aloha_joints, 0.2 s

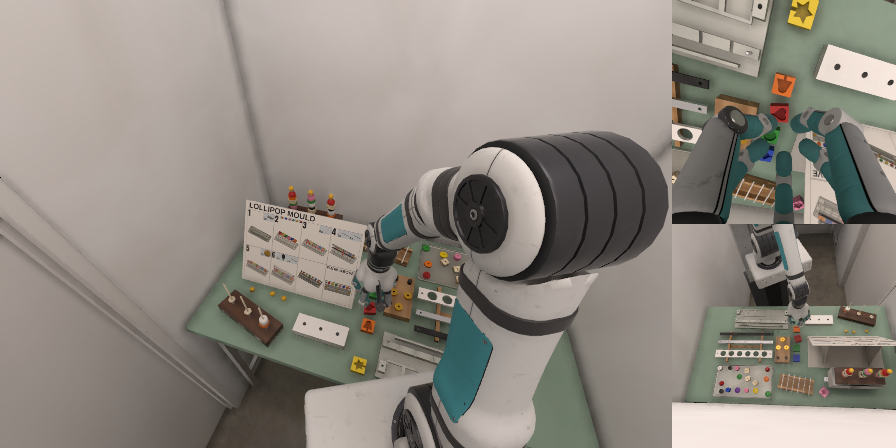R joints -2 8 138 1 33 -24, 405 16 172, 0 1 -100, 90 43 0, 32, tips 0 -25 147, 23 -7 146, 14 20 146, -14 19 147, -23 -8 147. Torso joints 780. Base. Camera 21 176 878, 69 -10 -72, -14 -99 0
[-0.037, 0.147, 2.414, 0.018, 0.579, -0.427, 0.21, 0.000, -0.025, 0.147, 0.023, -0.007, 0.146, 0.014, 0.020, 0.146, -0.014, 0.019, 0.147, -0.023, -0.008, 0.147, 0.780, 0.000, 0.000, 0.000]

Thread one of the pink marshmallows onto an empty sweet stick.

[0.109, 0.197, 2.371, 0.000, 0.572, -0.552, 0.21, 0.000, -0.025, 0.147, 0.023, -0.007, 0.146, 0.014, 0.020, 0.146, -0.014, 0.019, 0.147, -0.024, -0.008, 0.147, 0.780, 0.000, 0.000, 0.000]
